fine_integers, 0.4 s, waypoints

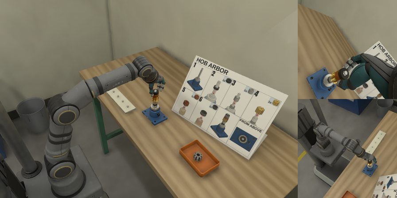R 537 16 159, 0 0 -100, 97 26 1, 39, tips 13 13 105, 20 65 105, 5 65 105. Base. Camera 60 -607 781, 44 62 -65, 82 -57 1
53712,1579,15852,19101,24913,80,3935,1275,1317,10458,2011,6492,10503,510,6533,10524,0,0,0

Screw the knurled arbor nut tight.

53683,1631,15930,19104,24912,81,2464,1283,2175,10462,2011,5813,10503,507,5716,10524,-1,-1,0
